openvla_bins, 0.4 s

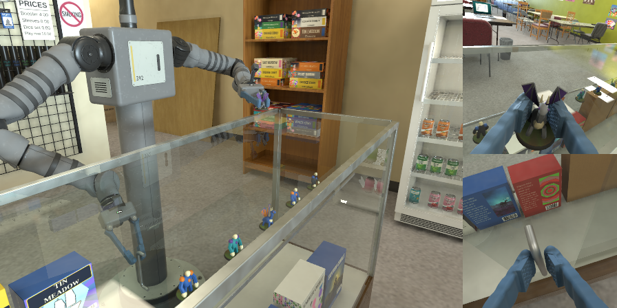R -275 300 915, 49 83 -26, -72 23 -65, 13. L 115 -190 1163, 26 48 -84, -97 8 -25, 18. Camera 1230, -1 -95 -32

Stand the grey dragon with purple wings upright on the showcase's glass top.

128 128 128 128 128 128 26 146 154 90 135 124 127 0
